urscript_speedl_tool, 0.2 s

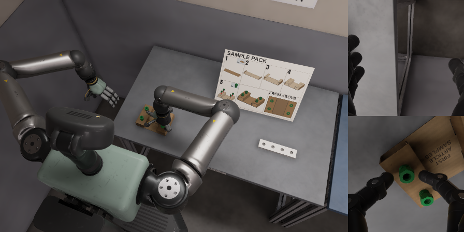R -126 1285 650, -7 99 10, -60 -12 79, 32, tips 0 -26 145, 23 100 132, 0 24 146, -23 99 132. L -425 1226 777, 14 99 -6, -90 15 40, 116, tips 0 67 145, 23 -66 147, 0 -66 146, -23 -66 146. Base. Camera 1348, -5 88 48, 100 5 0

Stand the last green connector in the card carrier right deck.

speedl(in_tool([-0.002, 0.012, -0.062, 0.00, 0.00, 0.00]), a=5) # right
rq_move(184) # right
set_thumb([0.000, 0.000, 0.000]) # right
set_index([0.000, 0.000, 0.000]) # right
set_middle([0.000, 0.000, 0.000]) # right
set_ring([0.000, 0.000, 0.000]) # right
speedl(in_tool([0.000, 0.000, 0.000, 0.00, 0.00, 0.00]), a=5) # left
rq_move(21) # left
set_thumb([0.000, 0.000, 0.000]) # left
set_index([0.000, 0.000, 0.000]) # left
set_middle([0.000, 0.000, 0.000]) # left
set_ring([0.000, 0.000, 0.000]) # left
set_base([0.000, 0.000, 0.00])
